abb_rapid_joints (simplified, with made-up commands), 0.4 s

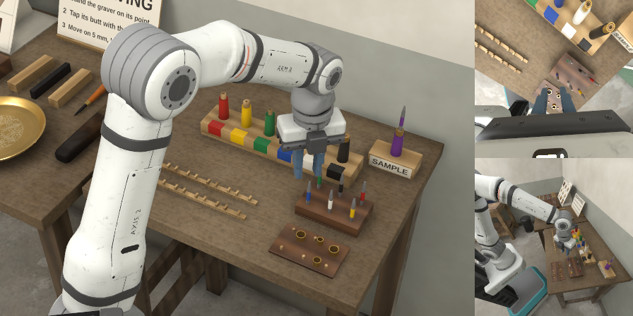R joints 50 16 107 0 57 -56, 367 -370 130, 0 0 -100, 9 -100 0, 24. Torso joints 380. Base. Camera -566 -135 1039, 73 -8 -68, -12 -99 -1
MoveAbsJ [50.4,16.4,106.6,0.3,56.9,-55.9], v10, fine, tool0;
g_MoveTo 24.5;
Set_torso [380.4];
Set_base [0.0,0.0,0.0];

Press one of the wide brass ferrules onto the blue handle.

MoveAbsJ [54.5,16.2,119.0,0.5,45.1,-77.7], v300, fine, tool0;
g_MoveTo 26.5;
